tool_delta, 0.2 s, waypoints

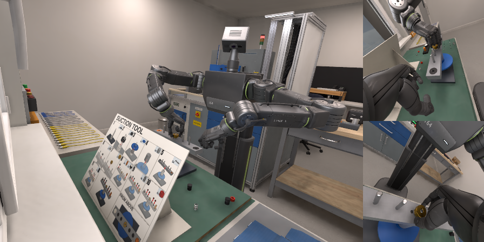R -3 300 829, 0 100 0, 94 0 33, 15, tips 12 20 104, 12 59 106, 6 36 62, -9 34 55, -18 32 50. L 136 291 676, 6 96 26, 97 0 -23, 17, tips 14 -19 90, 14 -60 92, 5 -37 62, -8 -34 55, -18 -33 50. Base. Camera 1273, 2 27 96, 100 -8 0

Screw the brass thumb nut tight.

R500500501500500540485t502518495i503480494m500500497r500500498l501500498 L501500500500500500499t499500500m500500500r500500500l500500500 B500500500
